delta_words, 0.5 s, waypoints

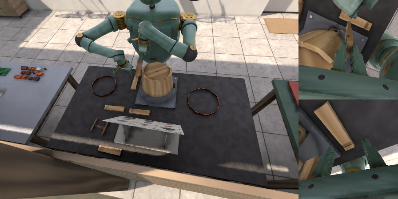R -212 831 759, 12 98 16, -90 4 43, 56. L -102 685 753, -24 97 -11, -2 11 99, 11. Base. Camera 943, -5 85 53, 100 6 0

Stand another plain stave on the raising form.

R right 34 down 48 near 4 tipnear 9 ccw 14 tipleft 5 L right 35 away 4 tipaway 13 ccw 27 tipright 7 close 11
